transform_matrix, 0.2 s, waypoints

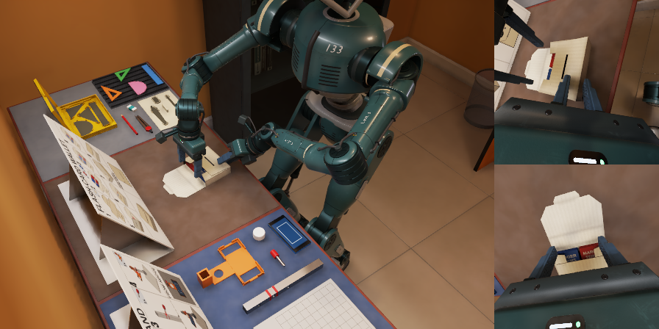R 496 -145 52, 10 0 -100, -7 -100 -1, 78. L 390 -103 34, 40 -62 -68, -84 5 -54, 25. Base. Camera 1020 705 1032, -47 -53 -71, -74 67 -1
right matrix: 0.993 -0.072 0.097 0.496 -0.072 -0.997 -0.001 -0.145 0.097 -0.006 -0.995 0.052; gripper: 0.078
left matrix: -0.361 -0.843 0.398 0.390 -0.786 0.045 -0.617 -0.103 0.502 -0.535 -0.679 0.034; gripper: 0.025
base: 0.000 0.000 0.000

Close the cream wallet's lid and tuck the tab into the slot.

right matrix: 0.970 -0.064 0.234 0.530 -0.063 -0.998 -0.012 -0.146 0.234 -0.003 -0.972 0.049; gripper: 0.070
left matrix: -0.355 -0.848 0.394 0.390 -0.789 0.046 -0.612 -0.103 0.501 -0.529 -0.685 0.030; gripper: 0.024
